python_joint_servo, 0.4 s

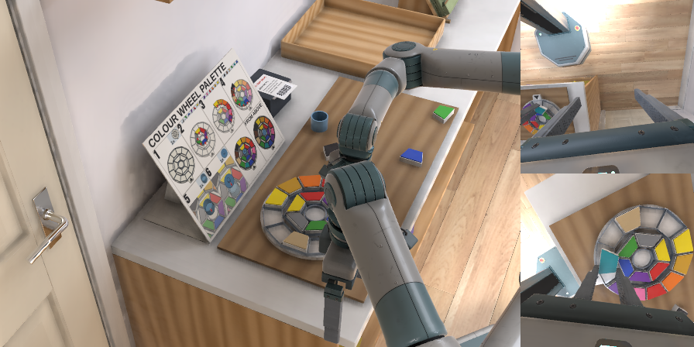R joints 76 14 -81 107 -102 99 39, 509 27 80, 0 -1 -100, 80 -60 0, 41. L joints 117 78 -85 122 -68 113 -132, 404 448 333, 0 0 -100, 0 100 0, 128. Torso joints 658. Base. Camera 236 1160 1302, 29 -67 -68, -93 -38 -3
right.servo_j([1.322, 0.236, -1.419, 1.869, -1.779, 1.732, 0.673])
right.gripper.move(0.041)
left.servo_j([2.047, 1.365, -1.490, 2.124, -1.181, 1.974, -2.297])
left.gripper.move(0.128)
torso.move(0.658)
base.move(0.000, 0.000, 0.000)

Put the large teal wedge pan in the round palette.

right.servo_j([1.304, 0.210, -1.442, 1.847, -1.808, 1.709, 0.631])
right.gripper.move(0.031)
